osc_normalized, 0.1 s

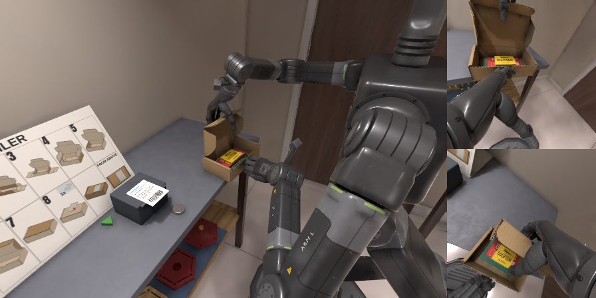R 469 -48 953, -27 2 -96, 96 -7 -28, 82, tips 15 -2 124, 21 95 125, 4 95 125, -12 96 122, -28 96 106. L 265 -53 832, -11 -74 -67, -99 14 0, 96, tips 15 36 106, 21 -129 107, 4 -130 108, -13 -131 104, -30 -123 85. Base. Camera 97 631 1364, 40 -74 -55, -88 -48 1

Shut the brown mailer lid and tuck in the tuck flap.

[0.000, 0.000, 0.000, 0.000, 0.000, 0.000, -0.70, 0.000, 0.000, 0.000, 0.000, 0.000, 0.000, 0.000, 0.000, 0.000, 0.000, 0.000, 0.000, 0.000, 0.000, 0.000, 0.000, 0.000, 0.000, 0.000, 0.000, 0.000, -1.00, 0.000, 0.000, 0.000, 0.000, 0.000, 0.000, 0.000, 0.000, 0.000, 0.000, 0.000, 0.000, 0.000, 0.000, 0.000, 0.000, 0.000, 0.000]
